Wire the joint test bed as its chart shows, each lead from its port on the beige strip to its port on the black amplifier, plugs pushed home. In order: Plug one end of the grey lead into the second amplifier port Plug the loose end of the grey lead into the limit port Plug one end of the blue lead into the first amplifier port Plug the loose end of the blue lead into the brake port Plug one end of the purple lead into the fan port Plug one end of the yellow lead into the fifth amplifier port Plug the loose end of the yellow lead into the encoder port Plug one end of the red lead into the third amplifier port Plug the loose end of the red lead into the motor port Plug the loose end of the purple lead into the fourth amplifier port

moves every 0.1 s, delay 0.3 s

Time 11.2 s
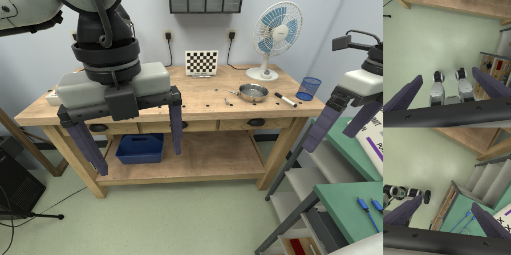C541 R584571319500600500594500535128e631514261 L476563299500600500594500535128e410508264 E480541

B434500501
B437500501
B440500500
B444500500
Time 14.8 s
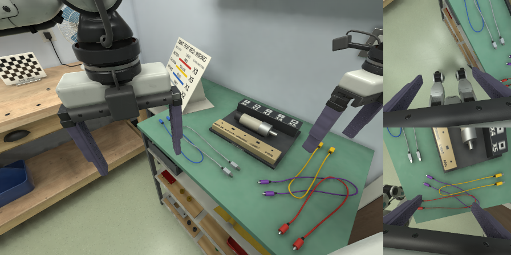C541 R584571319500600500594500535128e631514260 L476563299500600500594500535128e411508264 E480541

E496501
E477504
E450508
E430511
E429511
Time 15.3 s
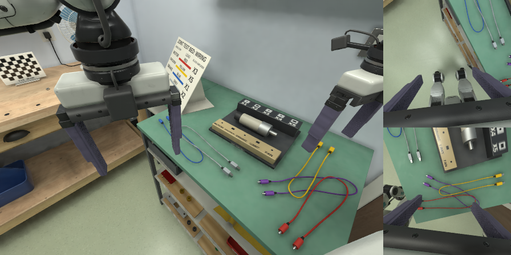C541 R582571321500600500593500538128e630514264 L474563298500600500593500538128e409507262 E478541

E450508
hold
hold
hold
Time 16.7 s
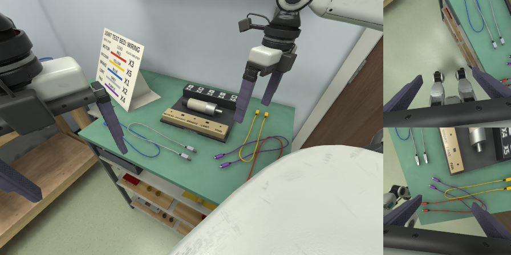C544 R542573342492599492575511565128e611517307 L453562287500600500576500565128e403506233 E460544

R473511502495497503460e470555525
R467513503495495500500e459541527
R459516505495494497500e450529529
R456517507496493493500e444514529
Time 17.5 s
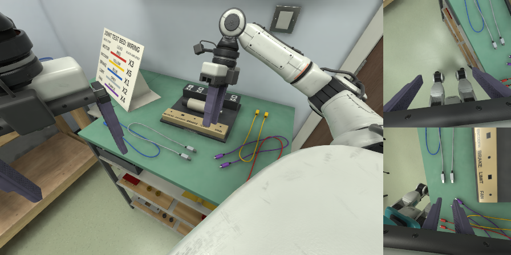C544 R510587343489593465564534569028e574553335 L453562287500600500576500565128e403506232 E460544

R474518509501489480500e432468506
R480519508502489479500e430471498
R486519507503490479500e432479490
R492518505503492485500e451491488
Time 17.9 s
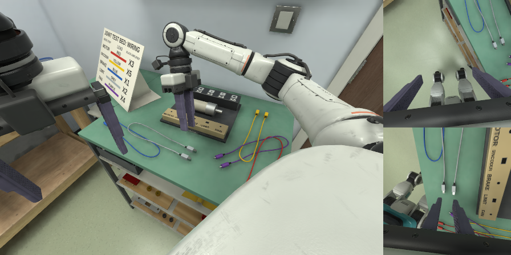C544 R494595347520591464558519579028e545541340 L453562287500600500576500565128e403506232 E460544

R497516503502495492500
R501511500
hold
R500501500
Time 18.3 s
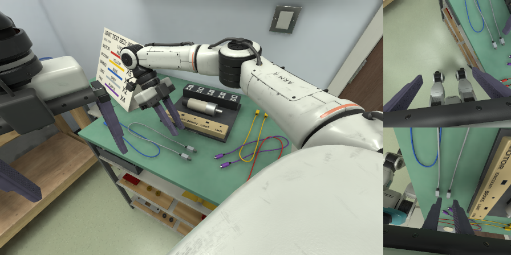C544 R489601349547583471550502586028e524536337 L453562287500600500576500565128e404506233 E460544

R499501500500500500500
hold
hold
R509506496e512496504
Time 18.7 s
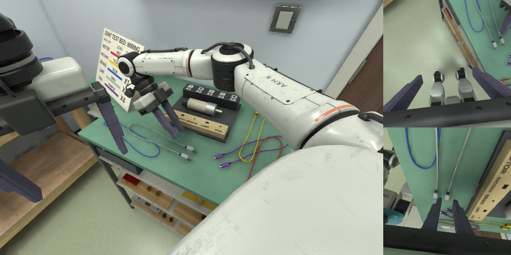C544 R489604350550582472549500587028e522537336 L453562287500600500576500565128e403506233 E460544

R517512491e521494508
R521518489e524495508
R521522489500500500500e522499506
R514521493e514502503
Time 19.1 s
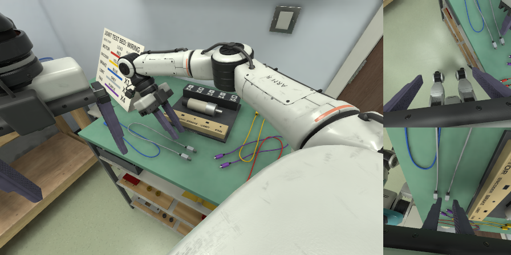C544 R491605349550582472549500587028e524537336 L453562287500600500576500565128e403506233 E460544

R506518497
R501513499
R500508500
R500504500
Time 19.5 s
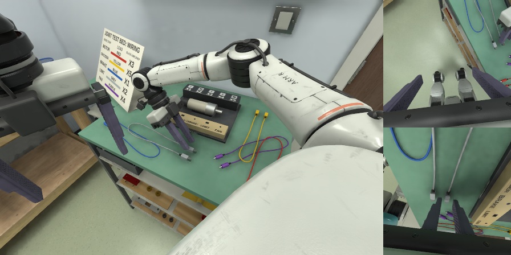C544 R499614345550582472548500587028e532536339 L453562287500600500576500565128e403507233 E460544

hold
hold
R500500500500500500472
hold
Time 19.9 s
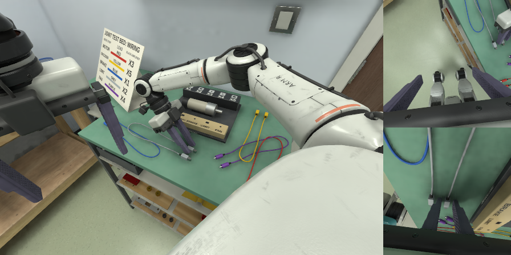C544 R499618344550582472549500587028e532538339 L453562287500600500576500565128e403506232 E460544

hold
hold
hold
hold
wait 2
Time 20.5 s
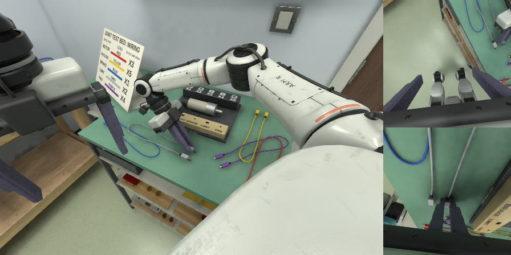C544 R499618344550582472549500587013e532538339 L453562287500600500576500565128e403506233 E460544

R499490503501500504500
R499480508501501508500
R500473516502502514500
R501470525503502520500
R501466536505501526500
R502465545507501529500
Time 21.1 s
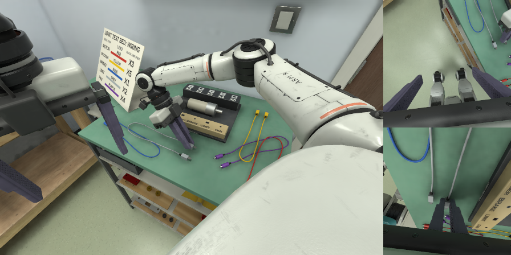C544 R499612347542586473549503587013e541533340 L453562287500600500576500565128e403506233 E460544

R504467552508501529500e552492492
R506470555509501529500e546497490
R508475558512500529500e542504489
R509480560514500528500e538508487
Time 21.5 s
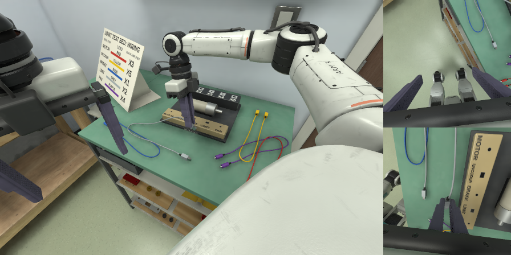C544 R499599361509597479548514587013e559529340 L453562287500600500576500565128e403506233 E460544

R510488561516501527500
R511496561518502526500
R512505559519503525500
R513511556520504523500
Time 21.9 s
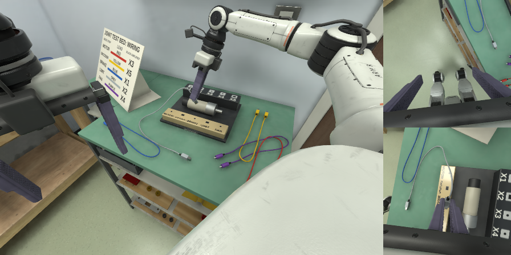C544 R503587387466594496540519590013e577529335 L453562287500600500576500565128e403506232 E460544

R511515550518505519500
R509516542514505514500
R505515531509504508500
R503513521504502504500
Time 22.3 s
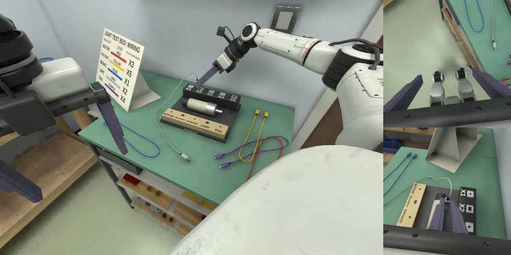C544 R509589416432569524539506592013e586539331 L453562287500600500576500565128e403506232 E460544

R500508510
hold
hold
hold
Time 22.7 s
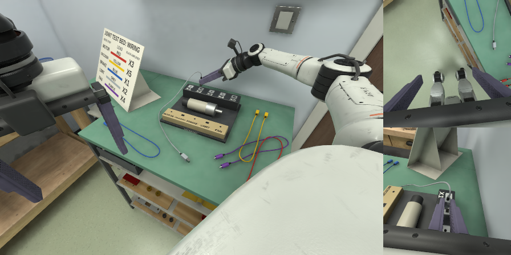C544 R512595428426557534542500591013e581545334 L453562287500600500576500565128e403506232 E460544

hold
hold
R499500500
hold
hold
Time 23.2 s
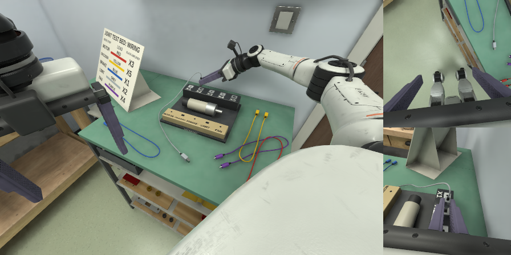C544 R511595428426557534542500591013e581545334 L453562287500600500576500565128e403506232 E460544

hold
R500501500
R501503500501500500500
R501505500
R501505500501501501500
R501506500
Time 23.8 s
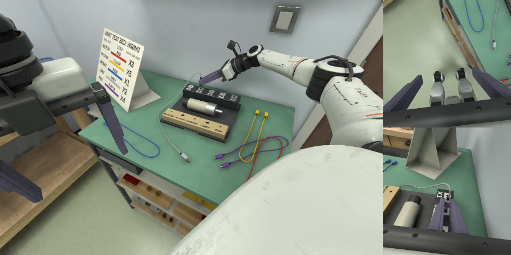C544 R511595429426557534542500591013e581545334 L453562287500600500576500565128e403506233 E460544

R501506500500500500500
R500505500
R500506499
R500507499
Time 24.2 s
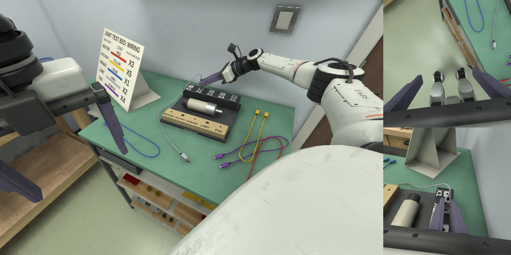C544 R512598429426556536543499590013e581546333 L453562287500600500576500565128e403506233 E460544

R500509500
R499508500
R499508500
R499510500
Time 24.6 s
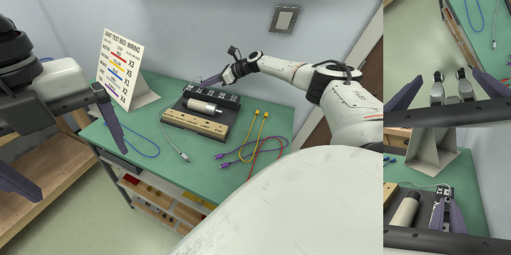C544 R512599428425556536543499590013e581547333 L453562287500600500576500565128e403506233 E460544

R499512500
R499514500
R499515500
R499514500
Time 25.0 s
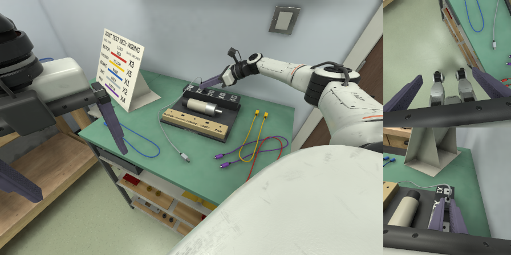C544 R512600429425555536543500590013e580548334 L453562287500600500576500565128e403507233 E460544

R499516500
R499519500
R499503501499500498500
hold
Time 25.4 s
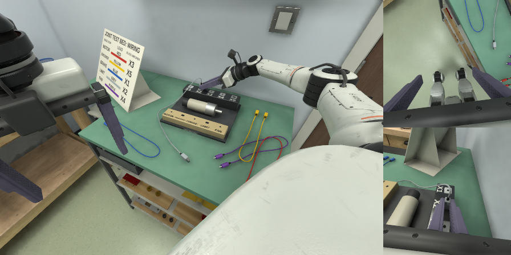C544 R512602429424555536543499590013e580549334 L453562287500600500576500565128e403507233 E460544

hold
R499503501500500500500
hold
hold
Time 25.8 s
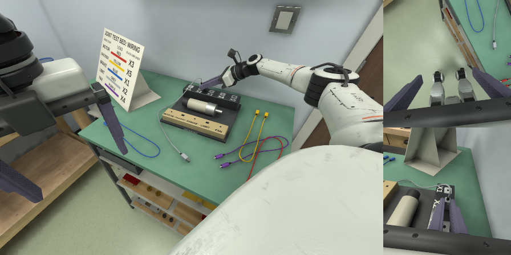C544 R512601428425556536543500590013e581548333 L453562287500600500576500565128e403506233 E460544

R500501501
hold
hold
hold
R500500500
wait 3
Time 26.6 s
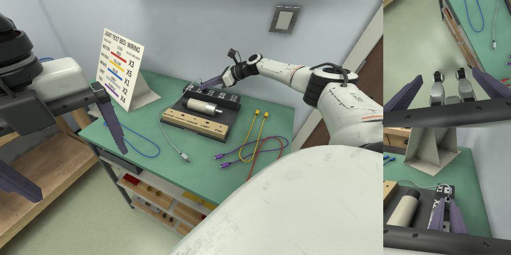C544 R512601428425556535543500591013e580548333 L453562287500600500576500565128e403506233 E460544

R500500500500500500514
R500500500500500500507
hold
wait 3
R502499499
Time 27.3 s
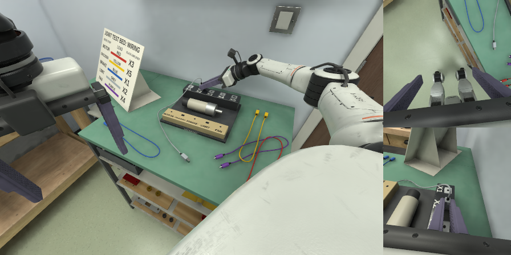C544 R512601428425556536543500590020e581548333 L453562287500600500576500565128e403506233 E460544

R509494496500500499500
R516487492500500499508
R521478490
R520472489499499500500
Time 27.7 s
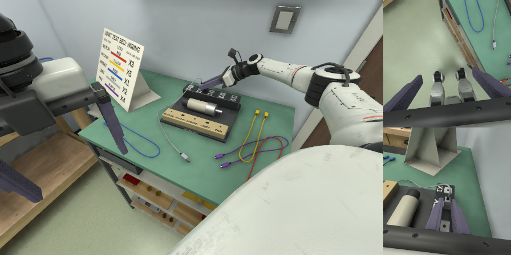C544 R514600427425556536543500590020e583547332 L453562287500600500576500565128e403506232 E460544

R513470488495499499500
R501475485490498497500
R481488478482497492500
R465501469476496488500
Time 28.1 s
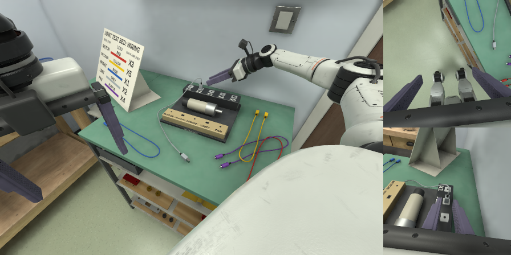C544 R521589423426558534542502591028e591542328 L453562287500600500576500565128e403506233 E460544

R459508461474498484500e462489520
R459511455474499481500e460486518
R462511451477500479500
R467511449479501477500
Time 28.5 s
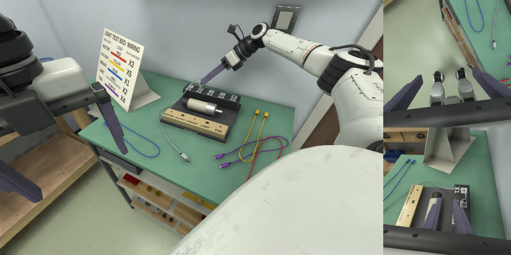C544 R509588409437577508541524588028e581538334 L453563287500600500576500565128e403507232 E460544

R471510447481501475500
R475510445483501473500
R479509444485502471500e450492502
R483509443488502471500e449493501
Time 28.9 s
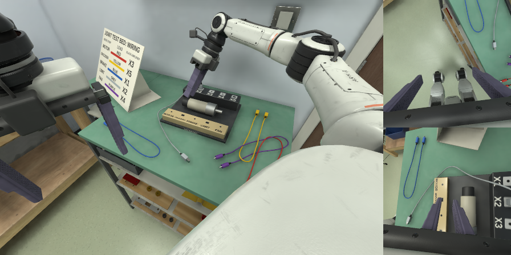C544 R495592390462591484551535578028e567534339 L453562287500600500576500565128e403506233 E460544

R487509443490501470500
R491511445492500471500
R495513453495500475500
R499515463497500479500
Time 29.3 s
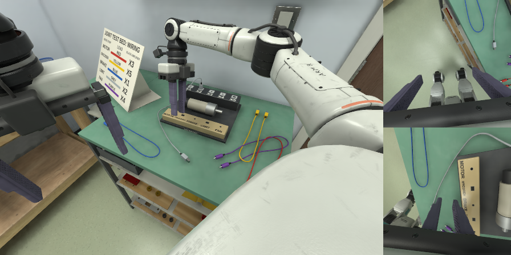C544 R486597362509593464569521570028e539531340 L453562287500600500576500565128e403507233 E460544

R502516475498500486500
R503515486499500493500
R502508495
hold
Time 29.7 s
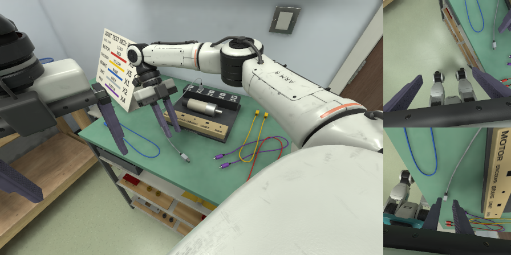C544 R485602346537584459572502569028e527535337 L453563287500600500576500565128e403507233 E460544

hold
R506505494
R513511487e520500506 Le500500499
R517517483e524501506
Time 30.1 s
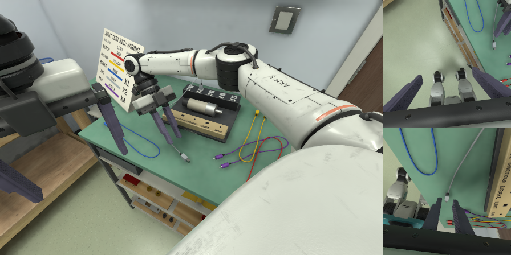C544 R486605343540582459572500569028e525537337 L453563287500600500576500565128e403507233 E460544

R517521483499500500500
R511521489
R504518495
R501512498
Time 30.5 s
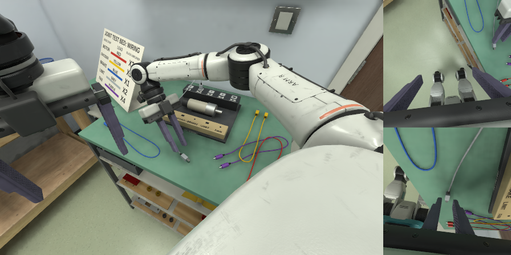C544 R492613337540582459572500570028e534539339 L453563287500600500576500565128e403507233 E460544

R500508500
R500504501
hold
hold
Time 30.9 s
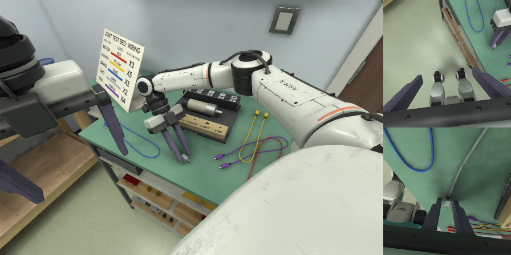C544 R494619335540582459572500569028e535542339 L453563287500600500576500565128e403507232 E460544

R500500500500500500472
hold
hold
hold
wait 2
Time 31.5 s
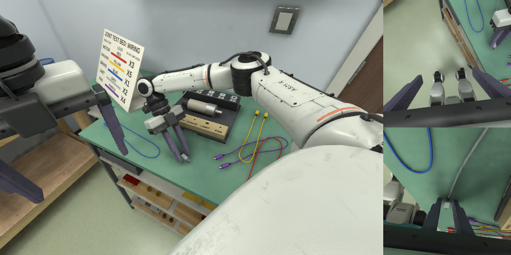C544 R494619335540582459572500569026e535542339 L453563287500600500576500565128e403507232 E460544

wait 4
R501499500
hold
hold
hold
R501488500501500501500
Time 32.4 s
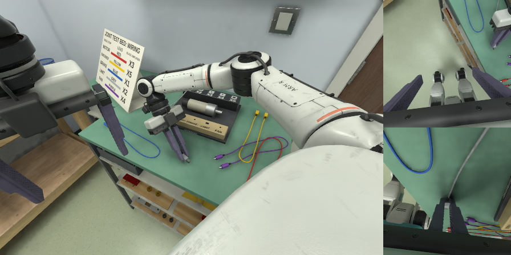C544 R494619335540582459572500569013e535542339 L453563287500600500576500565128e403507232 E460544

R502474500503501502500
R506462501507503506500
R510454502511504510500e544469503
R514448503514505516500
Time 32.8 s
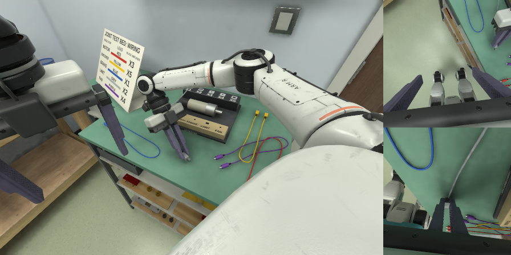C544 R494613335538584461572500569013e538539340 L453563287500600500576500565128e403507232 E460544

R516446503516506521500
R518448504516505526500
R519452507514503528500
R521459515512500529500
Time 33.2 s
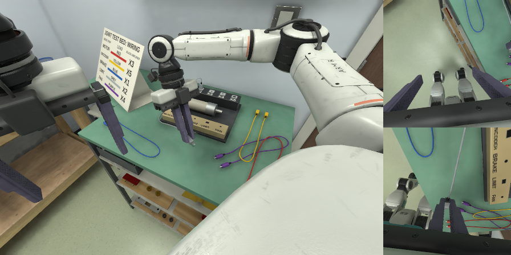C544 R500590337513597479577503564013e565526339 L453562287500600500576500565128e403506232 E460544

R523468525511497529500
R521485536511495529500
R518502544512494528500
R516513548515493525500
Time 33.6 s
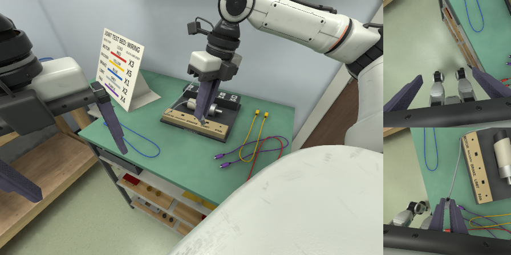C544 R509572343469595499571524566013e599531323 L453562287500600500576500565128e403506232 E460544

R515519547517494522500e523516466
R517523547519495517500e515514475
R519526546521496512500
R520534539522497506500
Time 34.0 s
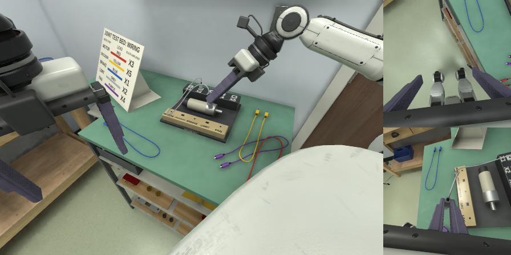C544 R517576363434575512552533579013e615539305 L453562287500600500576500565128e403506232 E460544

R517541529521498502500
R499538504517498499500
R481530481512499497500
R476520475506499498500
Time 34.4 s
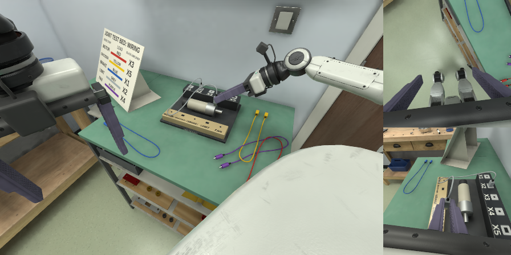C544 R525590380425559529543512589013e618543299 L453562287500600500576500565128e403506232 E460544

R482512481502499500500
R491506490
hold
R499500499
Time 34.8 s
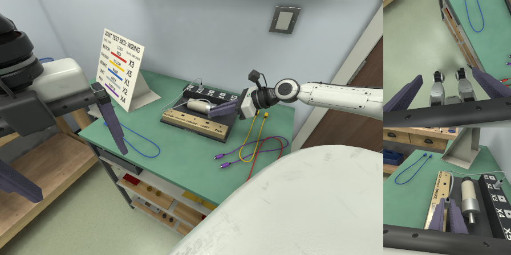C544 R517600373426557535543500590013e619542298 L453562287500600500576500565128e403506232 E460544

hold
hold
hold
hold
